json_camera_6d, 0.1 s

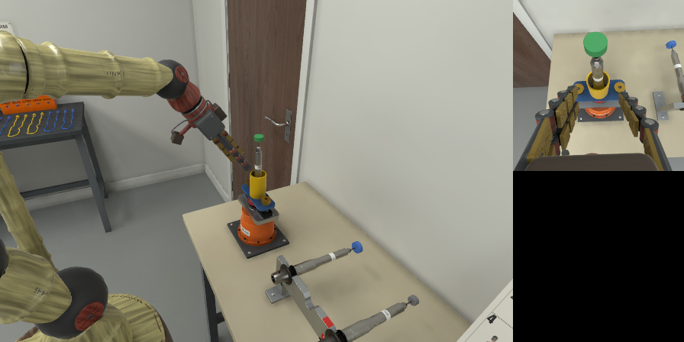R -48 -35 809, 50 58 64, 44 46 -77, 62. Camera 1506, 2 -86 -51
{"arm": {"position": [-0.048, -0.035, 0.809], "rotation": [0.742, -0.669, 0.024, 0.441, 0.462, -0.769], "gripper": 0.062}}

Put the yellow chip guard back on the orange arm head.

{"arm": {"position": [-0.075, -0.068, 0.773], "rotation": [0.746, -0.666, 0.027, 0.441, 0.462, -0.770], "gripper": 0.062}}
